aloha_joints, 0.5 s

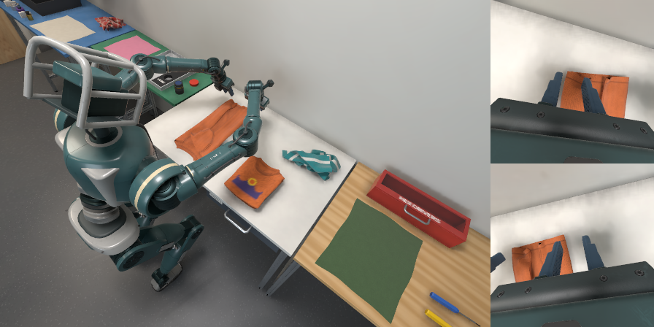R joints 96 15 -95 51 -94 62 35, 711 -99 888, 50 16 -85, 9 -99 -13, 34. L joints 102 11 -109 51 -86 60 43, 702 91 873, 47 -6 -88, -1 -100 7, 34. Torso joints 250. Base. Camera -128 -610 1690, 51 33 -80, 63 -77 9
[1.772, 0.193, -1.908, 0.892, -1.505, 1.043, 0.748, 0.31, 1.678, 0.265, -1.650, 0.895, -1.647, 1.080, 0.618, 0.31, 0.250, 0.000, 0.000, 0.000]

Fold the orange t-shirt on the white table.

[1.762, 0.179, -1.916, 0.873, -1.517, 1.029, 0.781, 0.31, 1.677, 0.262, -1.649, 0.887, -1.645, 1.080, 0.612, 0.31, 0.250, 0.000, 0.000, 0.000]
